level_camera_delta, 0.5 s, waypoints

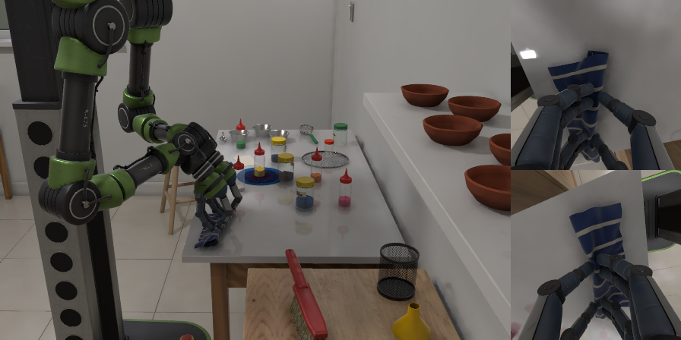R -116 690 1323, 9 100 0, -97 9 23, 4, tips 0 -11 145, 12 9 146, -12 11 146. L -94 690 1408, 9 100 0, 97 -9 -23, 6, tips 0 12 145, 12 -11 146, -12 -11 146. Base. Camera 728, 0 37 93, 100 1 0

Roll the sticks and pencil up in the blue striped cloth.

R500501500500500500498t500501500i500499500m500500500 L500500500500500501494t500494500i500508500m500506500 B500500500
